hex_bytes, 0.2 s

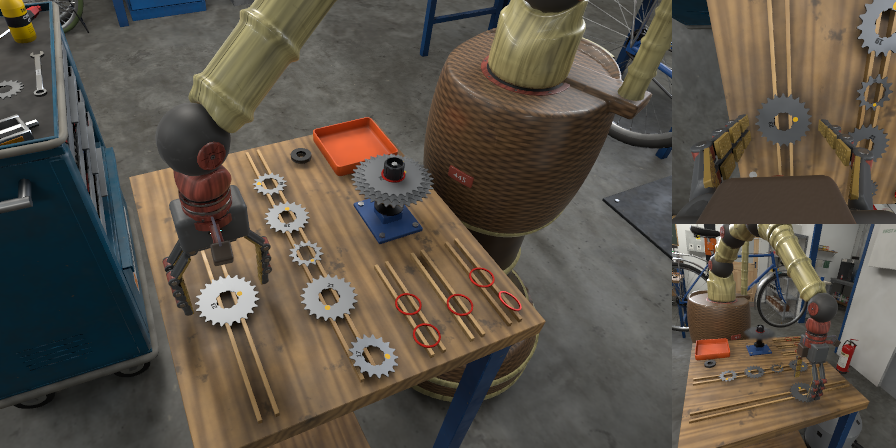R -154 627 479, 0 100 0, 91 0 40, 108. Base. Camera 668, 2 71 70, 100 -3 0

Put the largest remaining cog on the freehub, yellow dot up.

7F97F68738008008002F4800800800
